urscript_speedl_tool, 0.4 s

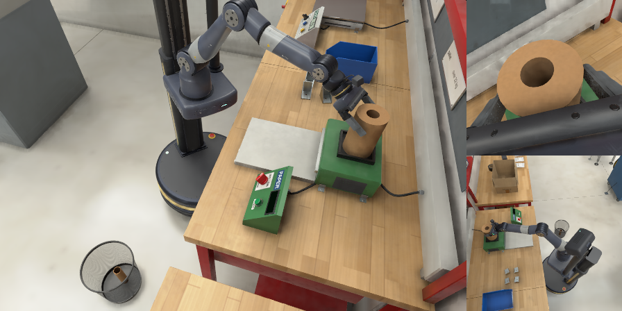R 437 699 720, 67 53 -51, -60 0 -80, 110. Camera 1831, 0 77 64, 100 -1 0

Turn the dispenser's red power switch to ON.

speedl(in_tool([0.000, -0.001, -0.119, 0.00, 0.00, 0.00]), a=5)
rq_move(0)
